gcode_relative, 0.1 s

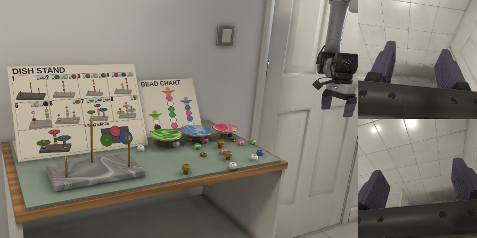R 241 20 968, 0 0 -100, 0 -100 0, 94. L 59 121 1017, 0 0 -100, 0 -100 0, 60. Base. Camera 1342 974 1304, -41 -86 -29, -91 42 5

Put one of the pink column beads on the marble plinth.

M100 (base) 11.3 1.2 -1.8
